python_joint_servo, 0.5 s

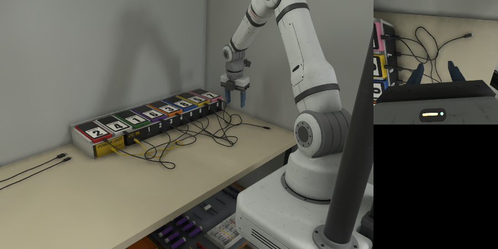R joints 24 33 101 -13 40 65, 566 -256 116, 4 -18 -98, -98 -19 -1, 59. Torso joints 544. Base. Camera -250 708 600, 69 -58 -43, -65 -76 0
arm.servo_j([0.411, 0.581, 1.764, -0.230, 0.701, 1.139])
arm.gripper.move(0.059)
torso.move(0.544)
base.move(0.000, 0.000, 0.000)

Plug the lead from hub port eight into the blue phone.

arm.servo_j([0.447, 0.580, 1.787, -0.253, 0.744, 1.492])
